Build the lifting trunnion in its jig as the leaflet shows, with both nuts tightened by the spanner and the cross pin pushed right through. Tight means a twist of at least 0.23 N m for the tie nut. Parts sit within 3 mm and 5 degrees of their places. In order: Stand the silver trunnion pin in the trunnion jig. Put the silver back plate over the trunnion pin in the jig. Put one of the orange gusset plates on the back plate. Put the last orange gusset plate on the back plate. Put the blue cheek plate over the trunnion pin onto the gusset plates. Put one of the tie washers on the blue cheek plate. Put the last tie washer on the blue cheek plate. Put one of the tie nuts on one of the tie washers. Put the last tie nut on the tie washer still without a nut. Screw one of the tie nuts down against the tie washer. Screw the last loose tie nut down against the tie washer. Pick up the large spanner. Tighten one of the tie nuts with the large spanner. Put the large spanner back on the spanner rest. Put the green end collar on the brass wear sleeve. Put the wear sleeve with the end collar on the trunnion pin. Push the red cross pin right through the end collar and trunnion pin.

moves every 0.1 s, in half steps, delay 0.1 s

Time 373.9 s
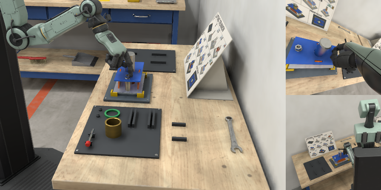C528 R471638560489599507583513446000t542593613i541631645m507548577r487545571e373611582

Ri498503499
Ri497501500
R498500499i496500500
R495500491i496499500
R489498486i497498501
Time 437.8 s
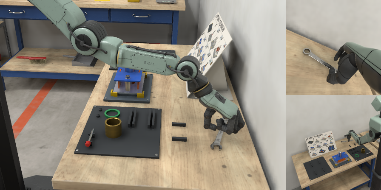C528 R569661482505600498593495463021t522528629i523584630m508552589r487549580e456588511

Rt500503500i500496501
Rt500504500i500496500m500500501
Rt500504500i500498500
Rt500500499r500501500
Rt500501499i500497499m500500499r500501499
R497502500t500501500i500499500m499500500r500501500
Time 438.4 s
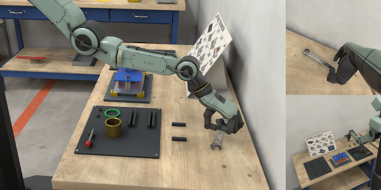C528 R569661482505600498593495463016t522531628i523580630m508552590r487548580e456588511

R497506500498500499500t500500501i500499500m500500499
R499508502t500503499i500497499m500500498r500500498
R500510503t500501500i500501500m500500501r500499500
R500510503m500500501
R499510502r500500501
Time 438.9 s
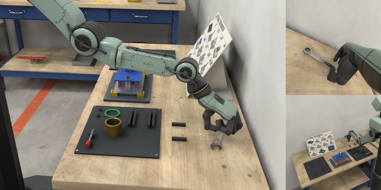C528 R569663482505600497593494463013t522533628i523578630m508552589r487548579e456589512

R500510500
R500508500
R498508499
R498508499
R498510499
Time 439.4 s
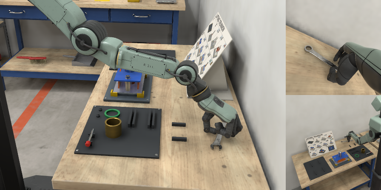C528 R569665482505600497593494463014t522533628i523579630m508552589r487548579e457588511

R500510500
R500500500
Rt500500501
hold
hold
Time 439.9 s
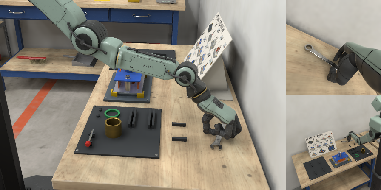C528 R569666482505600497593494463014t522533628i523579630m508552589r487549579e457588511

hold
hold
hold
Rt500504500i500496500
Rt500505500
Ri500495500
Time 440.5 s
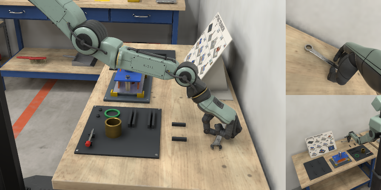C528 R569666482505600497593494463009t522536628i523577630m508552589r487549579e457588511

Ri500495500
Rt500497500i500495500
Rt500496500i501495500
Ri500495500
Ri500495500
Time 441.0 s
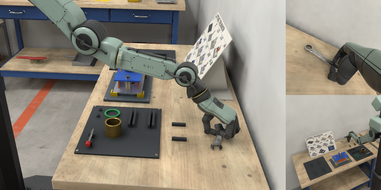C528 R569666482505600497593494463007t522535628i524570631m508552589r487549579e457588511

Rt500502500i500499499
R500502500t500504499i500499498m500500497r500500497
Rm500500496r500500496
R500502500t500503499i500497499m500500496
Rm500500496r500501497
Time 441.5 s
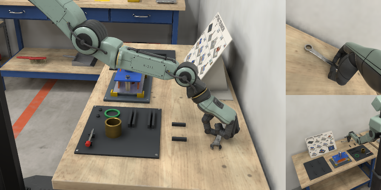C528 R569666482505600497593494463004t522538628i524569630m508553586r487549576e457588511

hold
R500504500i501496499m500500498r500501498
hold
hold
R500494500
R499486502
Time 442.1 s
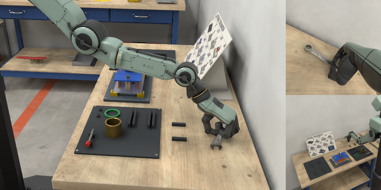C528 R569666482505600497593494463004t522538628i525568631m508553582r487550573e456588511

R502482501t500503499i500495498m500500499
R502482501
R500488500
hold
hold
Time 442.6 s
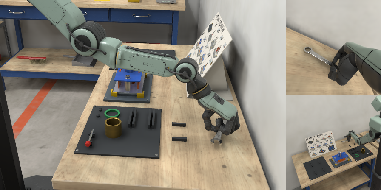C528 R569663482505600497593494463004t522538629i524568631m508553582r487550573e456589512

R499484502
R496466505
R492448516
R486438527501502498500t501505498i501495497r500500499
R479438542i501494497m500500499r500500498
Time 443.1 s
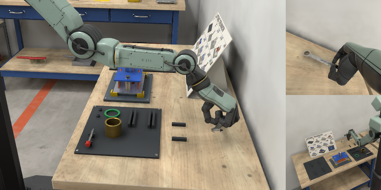C528 R567652485506600498592493462003t522538629i524568631m508553582r487550573e451594514

R471440554502502501500t501506498m500501498r500501497
R469448563
R466458567t501508497i501494497m500501497r500501498
R463466573502502501500
R461470576m500500497r500501498
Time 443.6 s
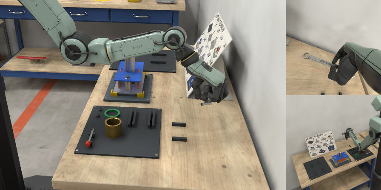C528 R558639503507600498592493461004t522537630i525567631m508554578r487551569e442602523

R459472575502502501500
R459476575502502501500
R462478575502502501500
R465480575502502501500
R464484576502502501500
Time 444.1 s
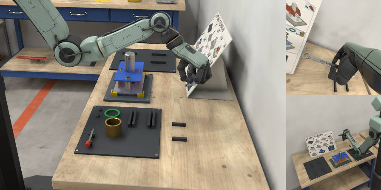C528 R547632523508600499591493459004t522538630i525567631m508554576r487552568e434607531

R460486578502502501500
R458486577502502501500
R458486574502502501500
R461484574502502501500
R463482573502502501500
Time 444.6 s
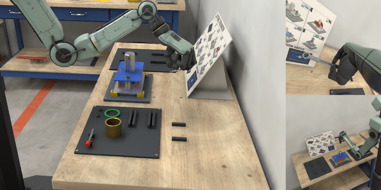C528 R536628544508600499590493457004t522538630i525567630m508554576r487552568e427610538

R465484575502502501500
R462490575502502501500
R459492575500502500500
R458492577500502500500
R460490578502502501500
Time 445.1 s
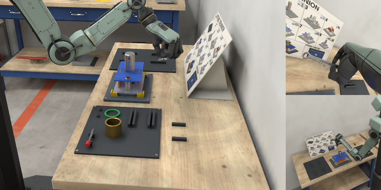C528 R525625564509600499589492455004t522538630i525567630m508554576r487552568e422611545

R460492578502502501500
R462492578502502501500
R461492576502502501500
R458492577503502500500t502508496i501495498r500500499
R455494574
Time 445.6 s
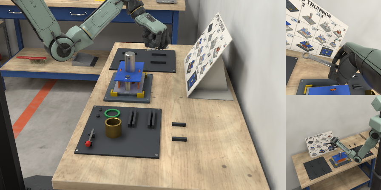C528 R513623586509600500588492453004t522538630i525567631m508554576r487552568e419611553

R458494574500502500500
R461496576
R462496578502502501500
R462494578
R461496576502502501500
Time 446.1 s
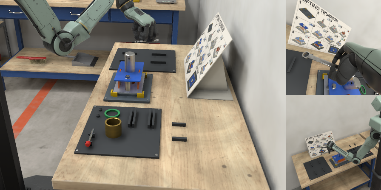C528 R502622607509600500587492451004t522538630i525567631m508554576r487552567e417609563

R459496575503504500500
R458500577
R456504575
R458510574500502500500
R461518574
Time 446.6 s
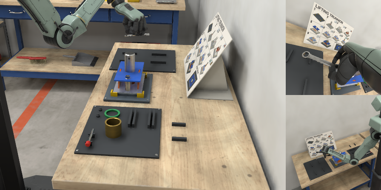C528 R490623628510599501585492449004t522538630i525567631m508554576r487552567e414605574

R466530570503502500500
R469542563
R473554553
R476562542
R480572530502502501500
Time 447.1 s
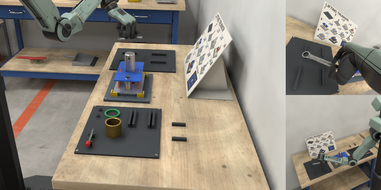C528 R482636644510599501585492448004t522538630i525567631m508554576r487552567e411602581

R485580521
R494576513
R499564507
R500548503
R497536500
